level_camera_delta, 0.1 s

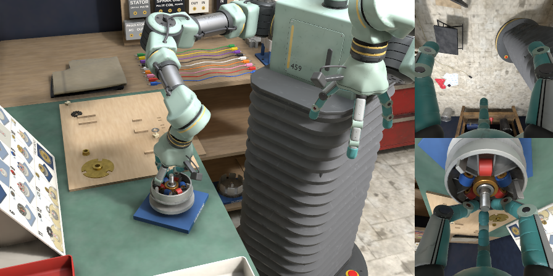R -96 724 953, -28 90 32, -95 -21 -22, 16, tips 0 -17 146, 19 11 145, -8 4 145. L 288 469 769, 0 100 0, -73 0 68, 142, tips 0 82 147, 71 -41 147, -71 -41 147. Base. Camera 1601, 1 54 84, 100 -2 0

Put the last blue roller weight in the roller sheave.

R499485501491500492512t500495500i502502501m490506501 L500500500500500500500
